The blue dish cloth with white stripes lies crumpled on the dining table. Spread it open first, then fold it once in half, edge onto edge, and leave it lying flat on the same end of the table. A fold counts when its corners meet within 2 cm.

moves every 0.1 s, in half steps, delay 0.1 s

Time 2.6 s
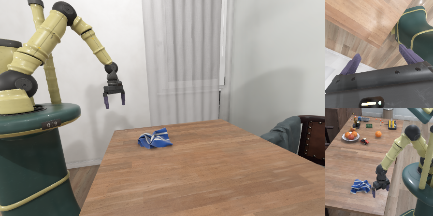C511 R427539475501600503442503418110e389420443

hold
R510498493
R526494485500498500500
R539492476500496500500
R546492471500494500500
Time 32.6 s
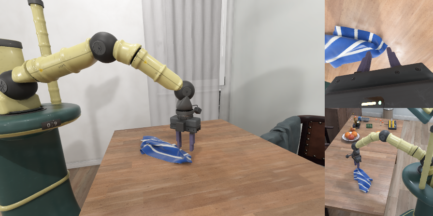C511 R519570388497600501582503442044e452472384

hold
hold
hold
hold
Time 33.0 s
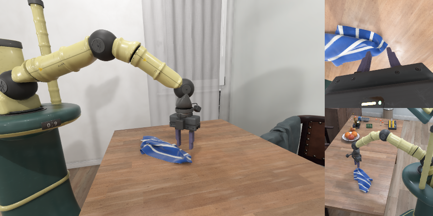C511 R518568388497600501582503442044e452470384

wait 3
R489484502500500500505
R479468505500500500512
R472454505
R467452505500500500507
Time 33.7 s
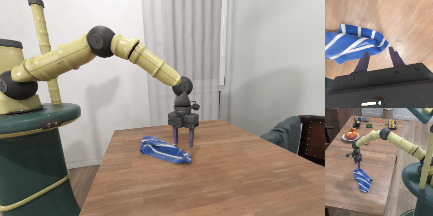C511 R516565389497600501582503442055e450466384

R461452507
R457452508500500500508
R453452510
R451456509500500500505
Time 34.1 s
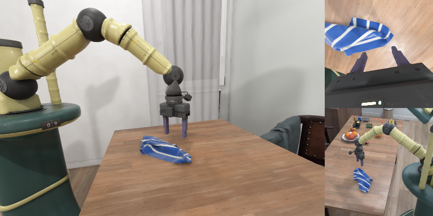C511 R508555391497600501582503442070e444453384

R447458512
R444460514501500502504
R442464515
R441468516501500502504
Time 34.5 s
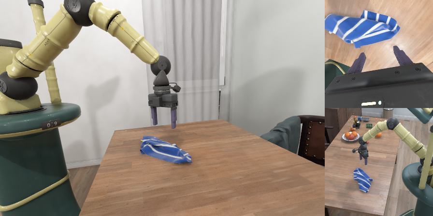C511 R497545393498600501582503442079e436440385

R441470516
R441474516498500501504
R442478518
R444482517
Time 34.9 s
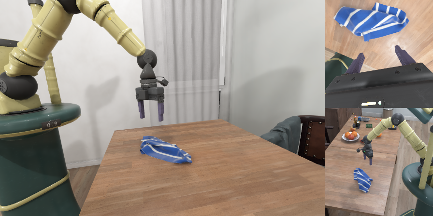C511 R486540397497600501582503442088e427429387

R450486515
R459488514
R475494510
R492498503500500500505
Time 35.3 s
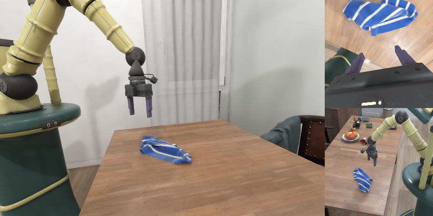C511 R473536401497600501582503442087e420423389

hold
R499500498501500502497
hold
R500498500500500500500
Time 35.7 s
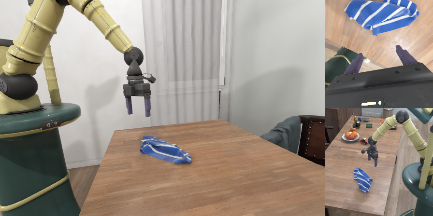C511 R472536401497600501582503442092e419422389

hold
hold
hold
R502500499500508500497
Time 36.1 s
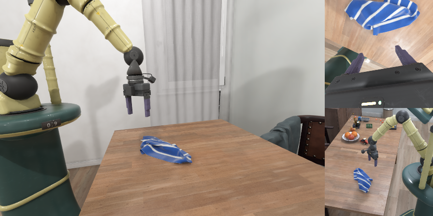C511 R472535401497600501582503442090e419422389

R503502501500518500493
R502502503500522500500
R502504503500524500496
R503506501500526500500
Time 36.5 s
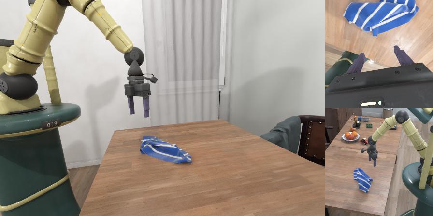C511 R473536401497600501575503434083e419422390

R503508501500528500495
R503512501500530500500
R504514502500530500495
R506516501500530500500
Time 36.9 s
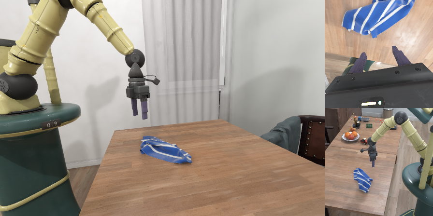C511 R474538402497600502559503420074e421423392

R505518504500532500494
R505522504500534500500
R505524504500534500495
R507526503499534498500
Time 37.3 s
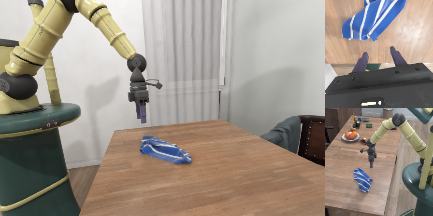C511 R476543402498600503535503406057e424426395

R507528503499536498494
R507532503500536500500
R508532504500534500495
R508534504500534500500
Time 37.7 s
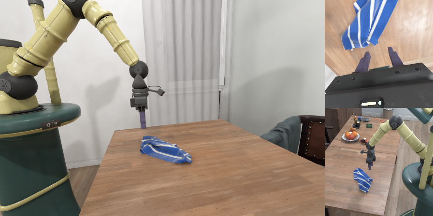C511 R477548402499600503512503401052e428430398

R507534503500534500495
R507536503500534500500
R507536503500532500495
R507534503500530500500
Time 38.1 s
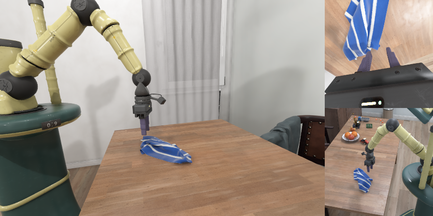C511 R480557403499600503483503402037e433435402

R507534503500530500496
R508536502499530498500
R508540504499528498500
R508542504500526500500
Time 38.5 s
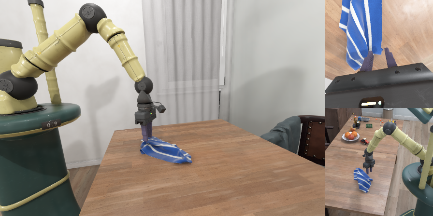C511 R481564403500600503463502407033e437441405

R508544502500524500495
R506544501500522500500
R505538504502520499500
R504522502502512499500
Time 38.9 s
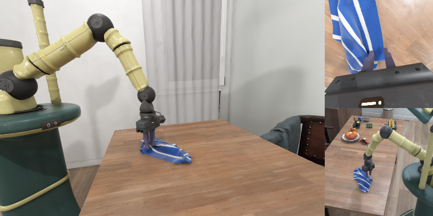C511 R483575403500600503445502416028e442449407

hold
R499500498
hold
R500500500
R501502502
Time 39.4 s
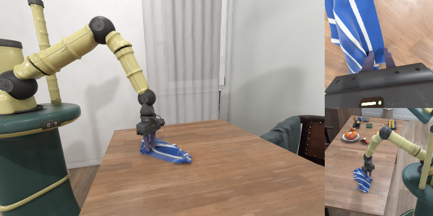C511 R484577403501600503442503418028e443451407

R504506502
R507508503
R507510503
R504510502
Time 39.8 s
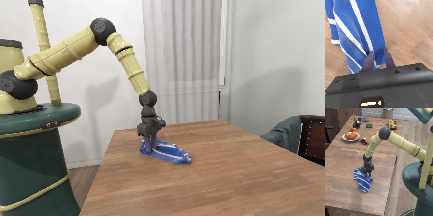C511 R484578404501600503442503418028e444453407

R501510502
R500510500
R499510498
R500510500
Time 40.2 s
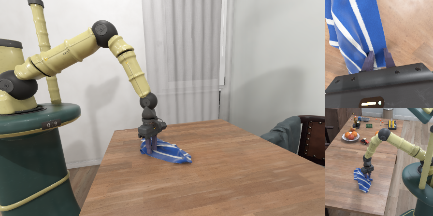C511 R485581404501600503442503418028e445455407

R500512500
R500512500
R500500500
hold
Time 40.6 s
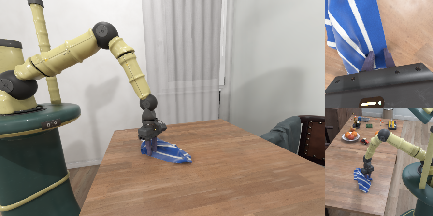C511 R485582404501600503442503418028e446456407

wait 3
R500500500
hold
R500502500
R500502500498500501495
R500504500
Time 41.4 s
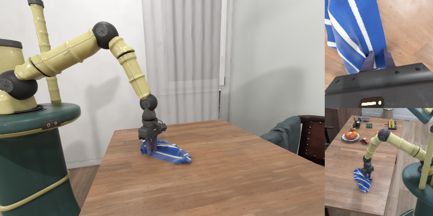C511 R485582404501600503442503418028e446456407

hold
hold
R500504500500500500496
hold
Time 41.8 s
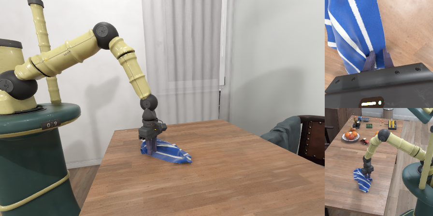C511 R485582404500600503442503418023e446456407

R499506498500500500494
hold
R497504499498500501496
hold
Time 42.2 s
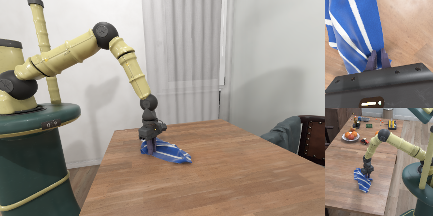C511 R485582404501600503442503418013e446456407

R499506498500500500497
hold
R499504498500500500495
hold
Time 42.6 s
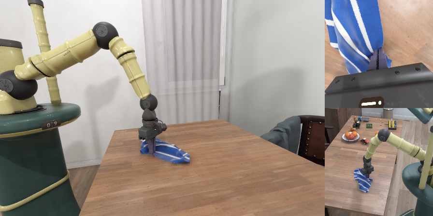C511 R485582404501600503442503418003e446456407

hold
R497506499
hold
R497506499498500501500
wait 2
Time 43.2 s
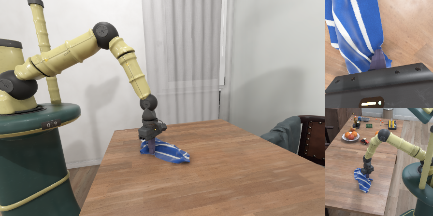C511 R485582404501600503442503418000e446456407

R498488497500494500514
R497472495498488501510
R498470497498482501500
R496480501500476500505
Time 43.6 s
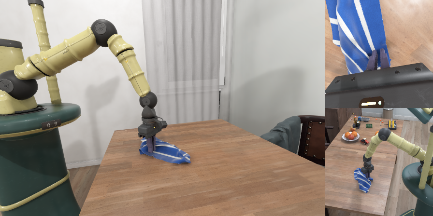C511 R485579403501600503446502416010e445454407

R497488499500474500500
R497490499500472500504
R496490501500470500500
R494492502500470500505
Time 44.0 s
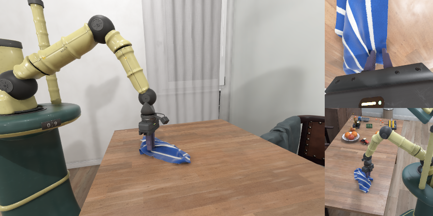C511 R484576404500600502466502406019e443451405

R493492500500468500500
R493492500500468500506
R492494503500466500500
R493496504500466500506
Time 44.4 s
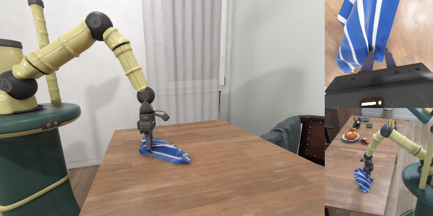C511 R482574404500600502490502401030e443449403

R493496504500464500500
R492498503500464500500
R492500503500466500500
R493500504500466500505
